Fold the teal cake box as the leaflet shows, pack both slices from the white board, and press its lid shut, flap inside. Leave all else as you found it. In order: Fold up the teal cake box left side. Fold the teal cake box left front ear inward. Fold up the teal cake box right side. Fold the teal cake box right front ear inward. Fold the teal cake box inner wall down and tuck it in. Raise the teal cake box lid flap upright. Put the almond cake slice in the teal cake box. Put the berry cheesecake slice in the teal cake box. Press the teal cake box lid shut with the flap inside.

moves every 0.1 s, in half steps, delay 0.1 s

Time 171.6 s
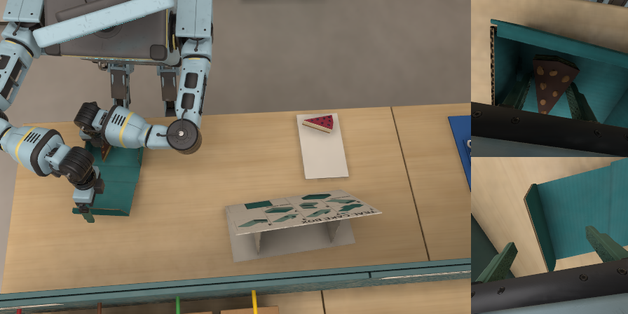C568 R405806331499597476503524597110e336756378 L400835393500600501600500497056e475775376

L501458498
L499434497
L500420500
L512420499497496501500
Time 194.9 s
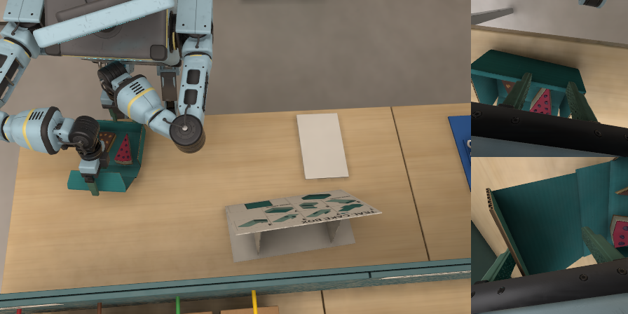C568 R406806352499594466504534594098e330756380 L418819411499598479600500496056e478766374

R499484540
R498488542
R499492540
R499494536506500501500e500488500
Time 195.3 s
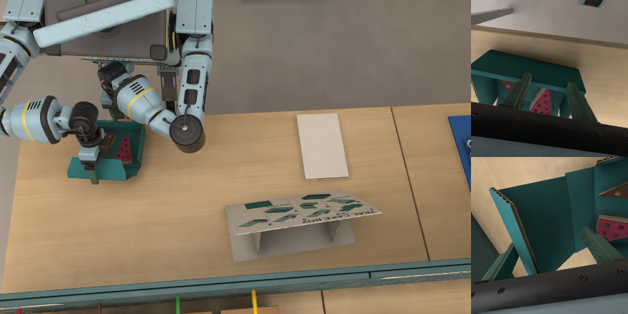C568 R406801360500594465503535593097e330754380 L418819411499598479600500496056e478766374

R500496527
R500496518
hold
R500502504
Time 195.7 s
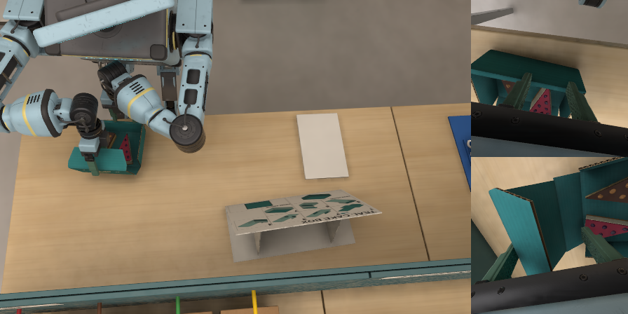C568 R406800365499594466503534594097e330752380 L418819411499598479600500496056e478766374

hold
hold
R501504503497500501500
R501504507491500500495
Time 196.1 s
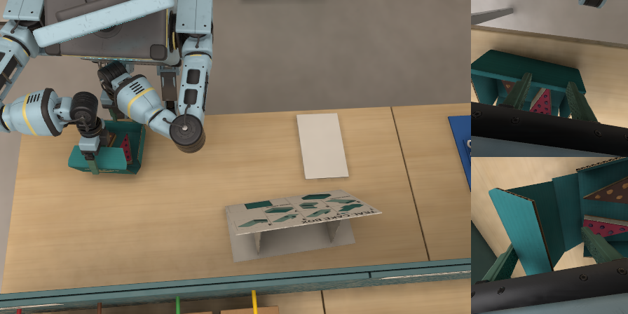C568 R406800365499594466503534594097e330752380 L418819411499598479600500496056e478766374

R500504513486500502500
R501504521484500501494
R503502529487500500500
R502502535491500500493
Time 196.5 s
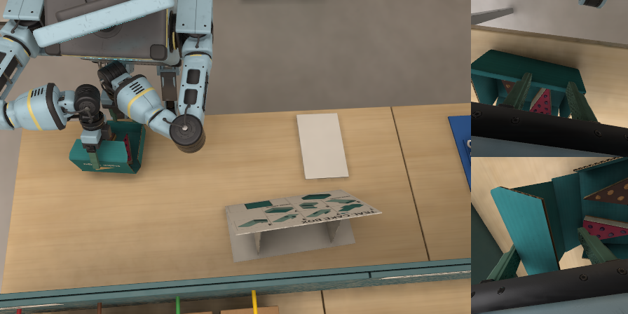C568 R407800370499589455503545589087e332752379 L418819411499598479600500496056e478766374

R502502539
R499502540504500500496e510484498
R501504541515500501500e505482498
R501504541522500500500
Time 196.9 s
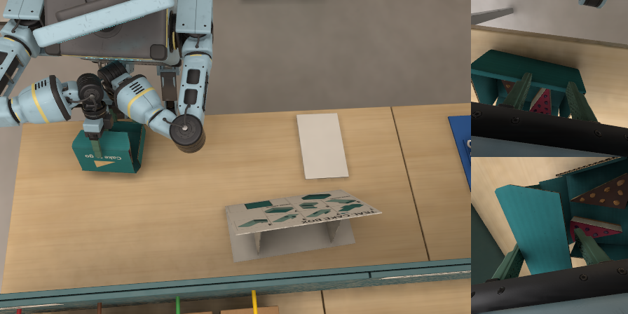C568 R407800378498591458503542590077e334749379 L418819411499598479600500496056e478766374

R502504539528498499500 L500514500
R501502537530498498500
R501502532532500499500
R500504527532500499500
